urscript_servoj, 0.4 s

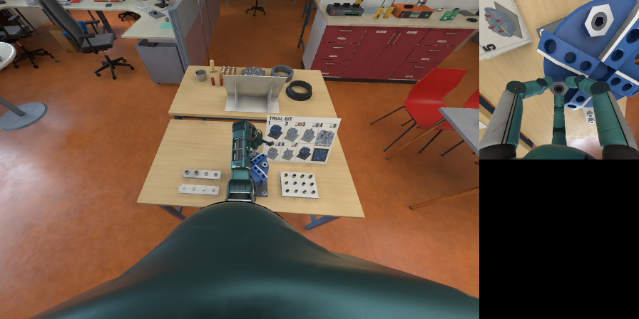R joints 7 31 73 -30 -78 -130, 585 -117 197, 0 0 -100, -53 85 0, 22, tips 0 -20 152, 17 10 152, -17 10 152. Torso joints 797. Camera 99 -6 917, 52 -5 -85, -9 -100 0
servoj([0.1228, 0.5489, 1.2665, -0.5318, -1.3595, -2.2649])
rq_move(216)
set_thumb([0.000, -0.020, 0.152])
set_index([0.017, 0.010, 0.152])
set_middle([-0.017, 0.010, 0.152])
set_torso([0.797])

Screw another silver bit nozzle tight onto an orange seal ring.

servoj([0.0980, 0.6126, 1.1536, -0.6453, -1.4958, -1.9694])
rq_move(242)
set_thumb([0.000, -0.005, 0.145])
set_index([-0.001, -0.001, 0.142])
set_middle([0.001, -0.001, 0.142])
